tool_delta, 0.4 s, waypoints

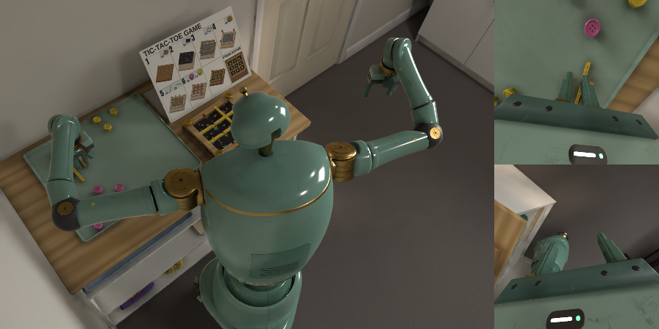R 538 1182 1056, 0 100 0, 100 0 6, 75. L -498 1303 793, 0 100 0, -72 0 -69, 17. Base. Camera 1386, 5 85 53, 100 -5 0

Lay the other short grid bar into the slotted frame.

R500500500 L494522525500500500500 B500500500
